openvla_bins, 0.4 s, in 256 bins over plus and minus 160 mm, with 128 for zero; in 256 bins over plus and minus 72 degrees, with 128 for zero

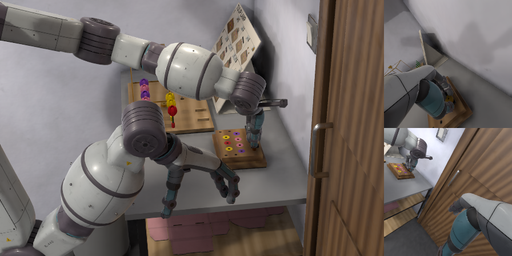R 12 158 1371, 3 87 49, 90 -23 36, 119, tips 21 -13 152, 30 130 154, 6 130 155. L 188 33 1941, 3 86 50, -7 51 -86, 12, tips 22 -42 152, 34 -76 154, 9 -72 153. Base. Camera 1068, -3 -87 -49

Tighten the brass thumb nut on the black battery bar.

128 128 128 128 128 128 255 128 128 128 128 128 128 128 128 128 126 128 129 131 200 170 0 127 133 130 129 127 128 128 126 129 128 128 128
